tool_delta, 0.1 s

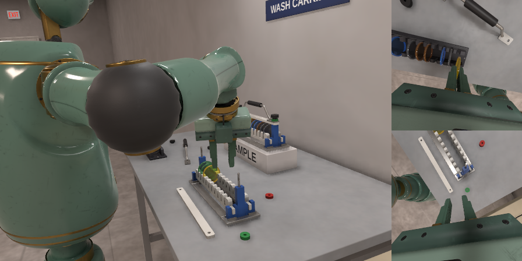R 42 231 627, -1 95 30, 100 0 1, 26. L -212 309 1294, -1 100 1, 34 1 -94, 4. Base. Camera 434, -2 24 97, 100 8 0

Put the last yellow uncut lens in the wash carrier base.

R500500500 L503511497500500500496 B500500500
